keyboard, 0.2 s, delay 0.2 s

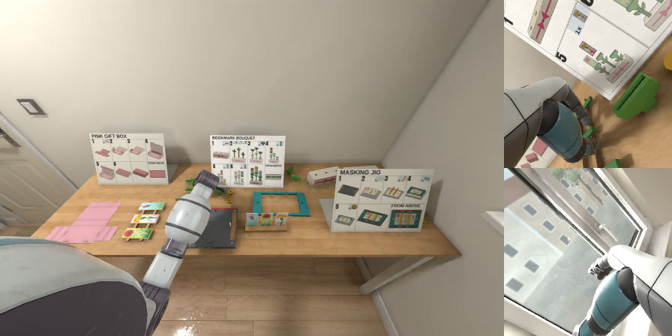R 693 72 142, 88 21 43, 44 4 -90, 119, tips 21 -14 152, 30 130 154, 6 130 155. L -295 722 639, -50 87 5, 6 9 -99, 14, tips 21 -34 153, 23 -82 155, 8 -54 93. Base. Head 19 42. Camera 751, 0 66 75, 100 0 0

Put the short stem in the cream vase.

L> x6 thumb 0 -6 0 index 0 6 1
